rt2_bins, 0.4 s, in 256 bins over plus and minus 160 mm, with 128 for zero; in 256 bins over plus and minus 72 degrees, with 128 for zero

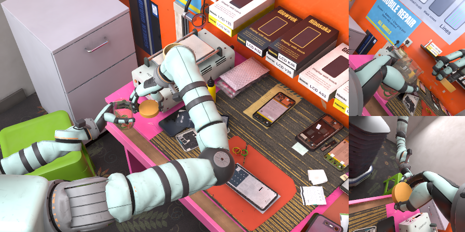R 473 -308 200, 0 0 -100, 4 100 0, 49, tips 12 7 104, 18 69 105, 4 69 105. L 502 -250 143, 1 -100 2, -100 0 3, 29, tips 13 -11 106, 18 -56 104, 4 -50 105. Camera -422 -506 1262, 63 9 -77, 7 -100 -6

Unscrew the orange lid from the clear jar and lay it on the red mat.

0 118 99 107 128 128 99 147 128 128 128 128 128 128 128 128 128 128 128 128 128 128 128 209 128 128 128 128 128 128 128 128 128
